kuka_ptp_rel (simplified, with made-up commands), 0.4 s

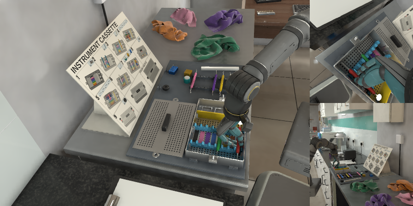R joints 6 26 67 103 -31 68 56, 298 293 36, -51 -17 -84, 82 19 -54, 5, tips 12 30 105, 19 47 105, 3 48 105. Torso joints 478. Base. Camera 189 779 642, 48 -57 -67, -82 -56 -11

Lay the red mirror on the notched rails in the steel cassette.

PTP_REL {A1 -0.39, A2 0.29, A3 -0.35, A4 0.07, A5 -0.28, A6 -0.25, A7 0.22}
GRIP(0.0)
